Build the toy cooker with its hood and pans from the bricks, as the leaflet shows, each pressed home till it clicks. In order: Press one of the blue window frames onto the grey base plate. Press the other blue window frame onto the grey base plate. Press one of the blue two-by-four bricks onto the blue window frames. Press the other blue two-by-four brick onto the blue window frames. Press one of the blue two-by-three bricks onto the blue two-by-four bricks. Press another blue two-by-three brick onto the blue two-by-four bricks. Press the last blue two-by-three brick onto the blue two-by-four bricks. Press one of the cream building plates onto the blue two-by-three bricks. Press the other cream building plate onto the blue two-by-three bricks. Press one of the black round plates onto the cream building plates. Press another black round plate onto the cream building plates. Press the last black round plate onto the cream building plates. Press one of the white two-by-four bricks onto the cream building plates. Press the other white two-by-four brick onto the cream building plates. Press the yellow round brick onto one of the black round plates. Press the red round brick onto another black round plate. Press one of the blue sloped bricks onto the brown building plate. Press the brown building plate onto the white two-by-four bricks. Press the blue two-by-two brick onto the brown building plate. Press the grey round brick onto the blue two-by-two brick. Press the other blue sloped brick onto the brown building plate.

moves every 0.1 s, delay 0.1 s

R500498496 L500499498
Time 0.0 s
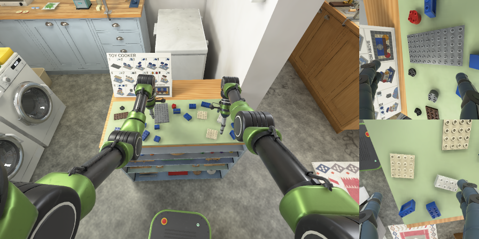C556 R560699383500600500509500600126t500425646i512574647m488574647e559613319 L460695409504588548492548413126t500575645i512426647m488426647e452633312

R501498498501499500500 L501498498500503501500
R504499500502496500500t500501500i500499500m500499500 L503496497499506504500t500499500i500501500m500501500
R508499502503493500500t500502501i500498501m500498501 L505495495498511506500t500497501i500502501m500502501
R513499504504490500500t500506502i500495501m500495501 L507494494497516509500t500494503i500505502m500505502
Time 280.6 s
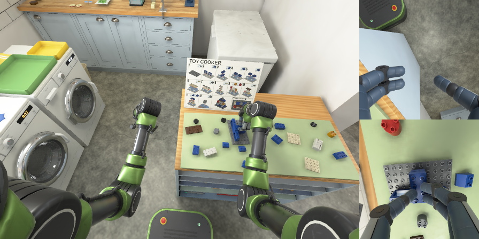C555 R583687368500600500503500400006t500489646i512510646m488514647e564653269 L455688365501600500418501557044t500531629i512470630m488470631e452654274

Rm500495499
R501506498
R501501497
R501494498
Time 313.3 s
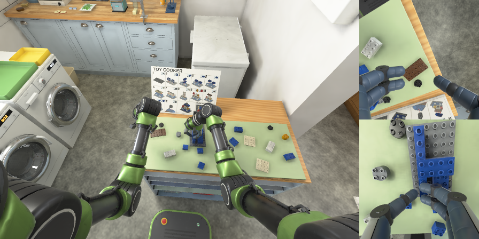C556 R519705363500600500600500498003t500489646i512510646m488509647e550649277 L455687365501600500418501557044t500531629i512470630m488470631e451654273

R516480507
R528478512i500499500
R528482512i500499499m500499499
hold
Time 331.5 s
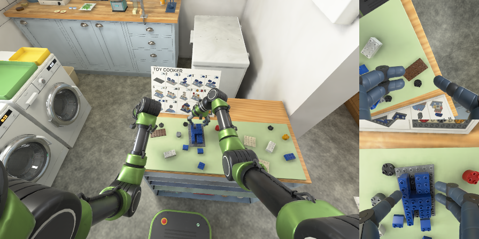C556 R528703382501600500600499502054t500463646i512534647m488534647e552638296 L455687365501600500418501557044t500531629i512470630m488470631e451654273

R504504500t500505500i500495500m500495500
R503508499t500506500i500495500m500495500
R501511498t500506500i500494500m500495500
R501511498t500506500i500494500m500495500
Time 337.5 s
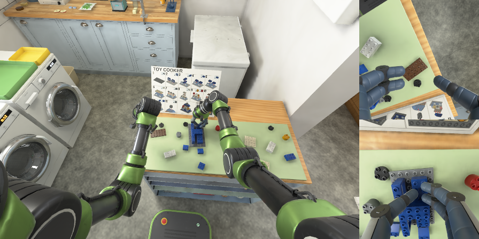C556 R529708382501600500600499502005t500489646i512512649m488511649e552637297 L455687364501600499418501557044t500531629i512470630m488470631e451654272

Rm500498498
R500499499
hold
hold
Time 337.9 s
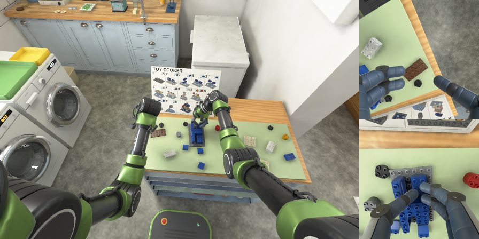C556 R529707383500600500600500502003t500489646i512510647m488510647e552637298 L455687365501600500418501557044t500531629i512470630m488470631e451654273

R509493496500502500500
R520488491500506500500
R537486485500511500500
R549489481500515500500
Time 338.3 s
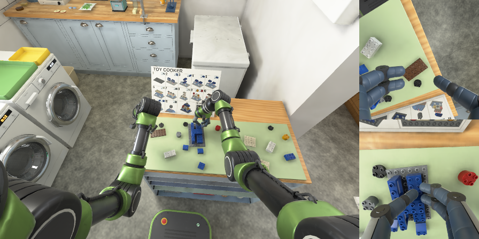C556 R533705381500600500600500498003t500489646i512510647m488510647e553638295 L455687364501600500418501557044t500531629i512470630m488470631e451654272

R558493477500518500500
R563497474500520500500t500496500i500504500m500504500
R565499473499520500500t500488500i500512500m500512500
R566499473499520500500t500481500i500519500m500519500
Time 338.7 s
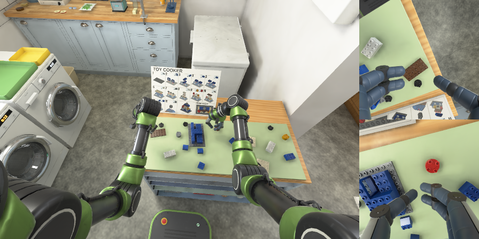C556 R555703373500600500597500474011t500485646i512514647m488514647e561647282 L455687365501600500418501557044t500531629i512470630m488470631e451654273

R564499475500520500500
R563500476500520499500
R563500476500520499500
R564500476500520499500i500501500
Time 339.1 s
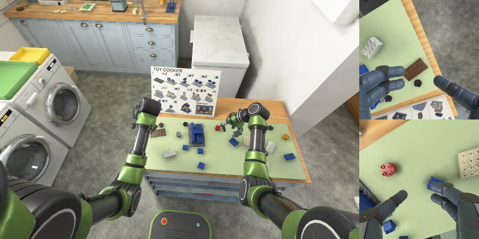C556 R574703366500600500589500455041t500470646i512528647m488528647e565649276 L455687365501600500418501557044t500531629i512470630m488470631e451654273

R563499475500521500500
R562500475500521500500
R562501475500520499500
R562503475500520499500
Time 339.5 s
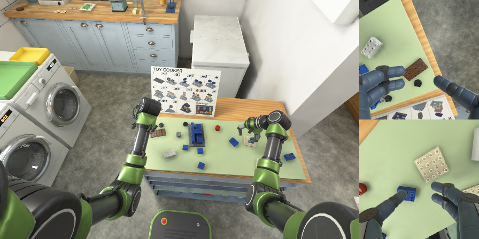C556 R598703357499600500574501433042t500470646i512529647m488529647e571651269 L455687365501600500418501557044t500531629i512470630m488470631e451654273

R561504475499520499500
R561504474499520500500
R562504475500520499500
R564503475500520499500
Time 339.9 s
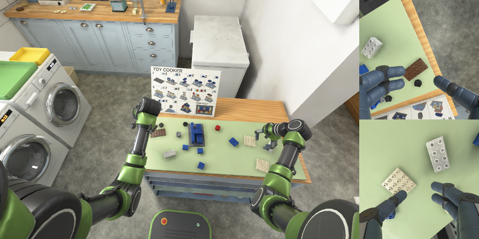C556 R616704350499600500559500419042t500470646i512529647m488529647e575651266 L455687365501600500418501557044t500531629i512470630m488470631e451654273

R564502475500520499500
R563502474500520499500
R561507475500520499500
R558512476500519499500
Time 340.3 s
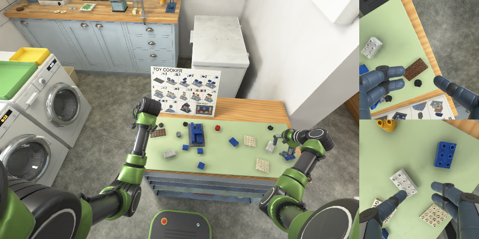C556 R640706341499600500536500407042t500470646i512529647m488529647e584649265 L455687365501600500418501557044t500531629i512470630m488470631e451654273

R547516480500516500500
R535516485500512499500
R520512491
R509505495500503499500
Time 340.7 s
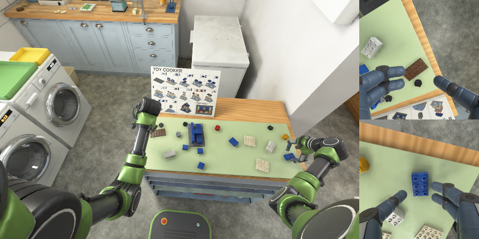C556 R653711336499600500522500402042t500470646i512529647m488529647e589647266 L455687365501600500418501557044t500531629i512470630m488470631e451654273

hold
hold
hold
hold
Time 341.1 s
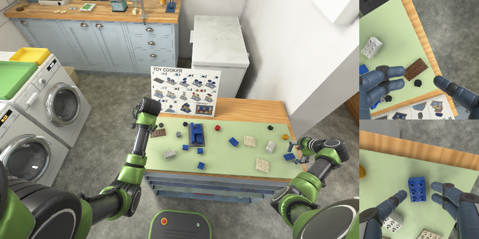C556 R655712335500600500520500402042t500470646i512529647m488529647e590647266 L455687365501600500418501557044t500531629i512470630m488470631e451654273

hold
hold
R498499500
hold
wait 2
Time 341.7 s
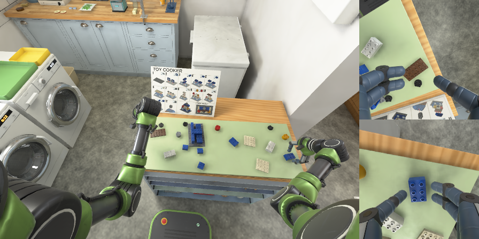C556 R655712335500600500520500402042t500470646i512529647m488529647e590647266 L455687365501600500418501557044t500531629i512470630m488470631e451654273

R498505500
R497511501
R497513502
R497510501
R498506500
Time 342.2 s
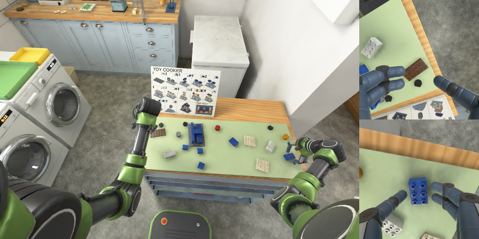C556 R654716336500600500520500402042t500470646i512529647m488529647e590646266 L455687365500600500418501557044t500531629i512470630m488470631e451654273

R499503499
R499501499500500499500
R499500499
hold
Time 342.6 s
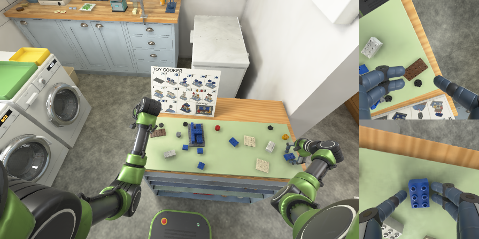C556 R654717336500600500520500402042t500470646i512529647m488529647e590647266 L455687365501600500418501557044t500531629i512470630m488470631e451654273

hold
Rt500505500i500496500m500496500
Rt500506500i500495500m500495500
Rt500506500i500495500m500495500
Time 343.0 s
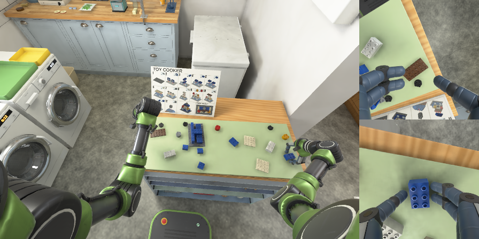C556 R654717336500600500520500402038t500472646i512527647m488527647e590647266 L455687365500600500418501557044t500531629i512470630m488470631e451654273

Rt500506500i500495500m500495500
Rt500506500i500495500m500495500
Rt500506500i500495500m500495500
Rt500506500i500494500m500495500
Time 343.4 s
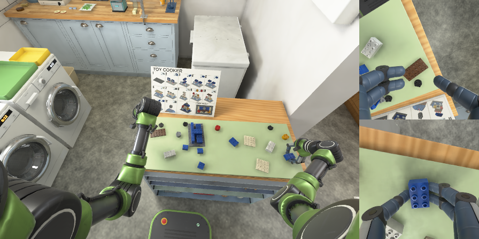C556 R654717336500600500520500402026t500479646i512522647m488522647e590647266 L455687365501600500418501557044t500531629i512470630m488470631e451654273

Rt500507500i500494500m500494500
Rt500503498i500498499m500498499
Rt500507497i500495498m500495498
Rt500511496i500492497m500492497
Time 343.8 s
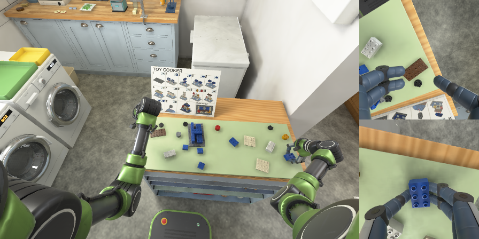C556 R654717336500600500520500402023t500481646i512520647m488521647e590647266 L455687365501600500418501557044t500531629i512470630m488470631e451654273

Rt500510497i500492498m500492498
hold
R499499499
R500498500
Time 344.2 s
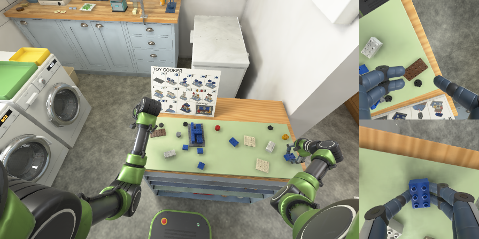C556 R654717336500600499520499402021t500482646i512520647m488520647e590647266 L455687365501600500418501557044t500531629i512470630m488470631e451654273

R500496500
R500494500
R500493499
R499494499
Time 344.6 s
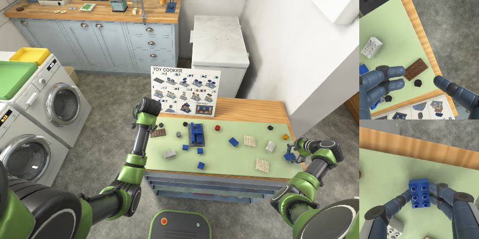C556 R654716336500600500520500402021t500482646i512520647m488520647e590647266 L455687365500600500418501557044t500531629i512470630m488470631e451654273

hold
hold
hold
R494489501500499500500
R487480505500497501500
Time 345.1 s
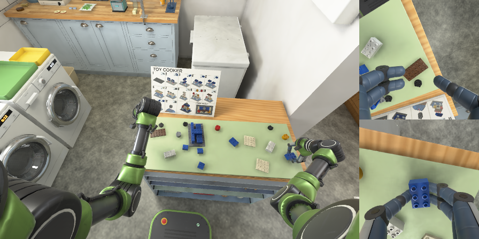C556 R654715336500600500520500402021t500482646i512520647m488520647e590647266 L455687365501600500418501557044t500531629i512470630m488470631e451654273

R473473511500492501500
R459474516500487502500
R447481522500483502500
R441488525500481503500
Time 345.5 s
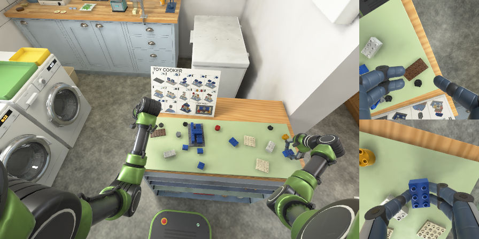C556 R645707340499600500530500405021t500482646i512520647m488520647e585648266 L455687365500600500418501557044t500531629i512470630m488470631e451654273

R440493525501480503500
R441493525501480503500
R441495525501480503500
R439496527501480503500
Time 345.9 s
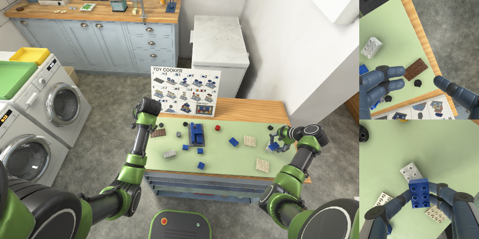C556 R625705349497600500551501414021t500482646i512520647m488520647e580649268 L455687365500600500418501557044t500531629i512470630m488470631e451654273

R438497528501480503500
R438497528502480503500
R438498527502480503500
R437499526502480503500
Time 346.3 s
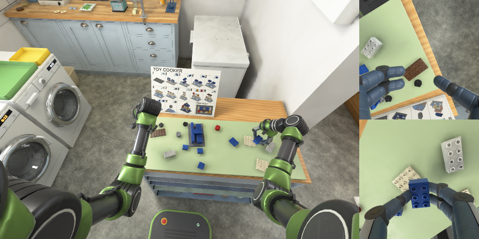C556 R607704358494600499567503426021t500482646i512520647m488520647e576649272 L455687365500600500418501557044t500531629i512470630m488470631e451654273

R435498524502480503500
R434498522502480503500
R433498521502480503500
R433499522503480503500
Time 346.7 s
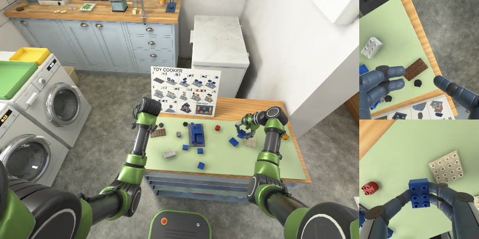C556 R586704366491600500583507444021t500482646i512520647m488520647e572648277 L455687365500600500418501557044t500531629i512470630m488470631e451654273

R434499523503480503500
R436499523503480503500
R436499523503480503500
R436500522503480503500
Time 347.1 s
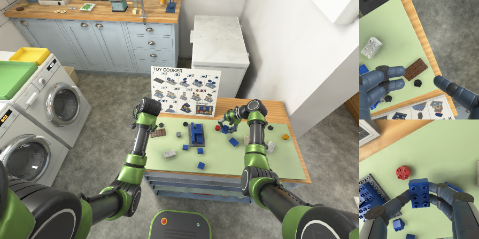C556 R564704374489599500593511465021t500482646i512520647m488520647e567645284 L455687365501600500418501557044t500531629i512470630m488470631e451654273

R436501521503480503500
R437503519503481503500
R445505514503483503500
R457505509503487503500
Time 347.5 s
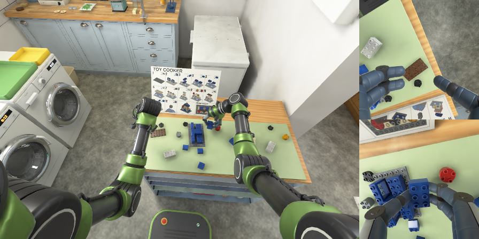C556 R543705382486599500598514488021t500482646i512520647m488520647e561639294 L455687365501600500418501557044t500531629i512470630m488470631e451654273

R474504504502492502500
hold
hold
hold
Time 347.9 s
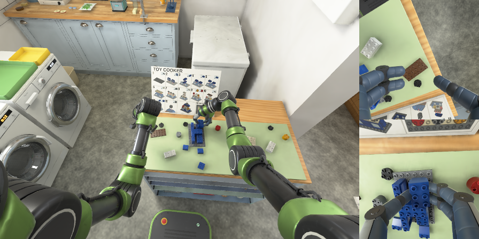C556 R532706384483599500599517500021t500482646i512520647m488520647e557635299 L455687364501600500418501557044t500531629i512470630m488470631e451654272

hold
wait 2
R501499498
hold
hold
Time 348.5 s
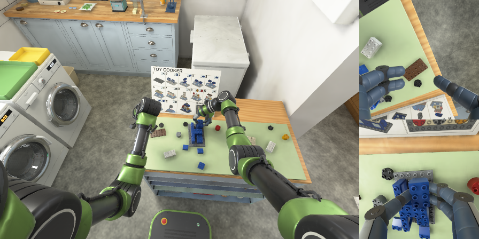C556 R531707384483599500599517500021t500482646i512520647m488520647e557635299 L455687364501600500418501557044t500531629i512470630m488470631e451654273

hold
R499501496500500501500
R497503493500500502500
R497504492
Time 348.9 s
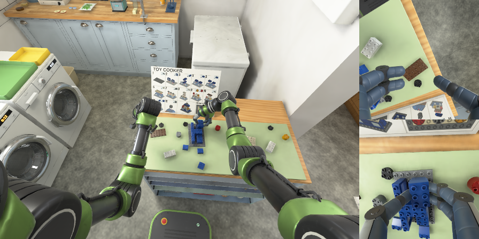C556 R531707384482598500598518500021t500482646i512520647m488520647e557636299 L455687364501600500418501557044t500531629i512470630m488470631e451654273

R497504493500500502500
hold
hold
R500499498
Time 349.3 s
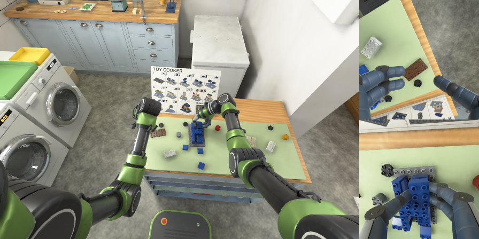C556 R531708382481598500598519500021t500482646i512520647m488520647e557637298 L455687365501600500418501557044t500531629i512470630m488470631e451654273

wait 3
R500500498t500515495i500488497m500488497
R500501498t500522490i500482494m500482494
R499502498t500526488i500479492m500479492
R499502498
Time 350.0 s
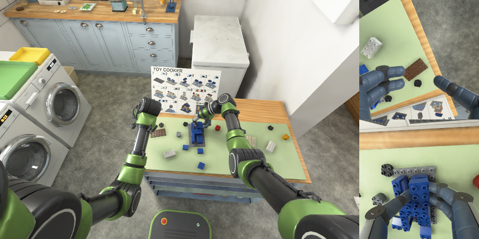C556 R531709382481598500598519500019t500483645i512519647m488520647e557637297 L455687364501600500418501557044t500531629i512470630m488470631e451654273

hold
Rt500519492i500483494m500484494
Rt500507498i500494499m500494499
Rt500499500i500501500m500501500
Rt500498500i500502500m500502500
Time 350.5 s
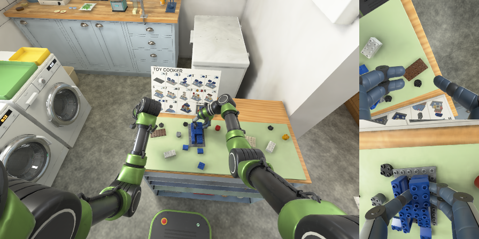C556 R530709382481598500598519500020t500483646i512520648m488520647e557637297 L455687364501600500418501557044t500531629i512470630m488470631e451654273

Rt500497499i500503499m500503499
Rt500496500i500504500m500504500
Rt500492500i500505500m500506500
Rt500494500i500503500m500502500
hold
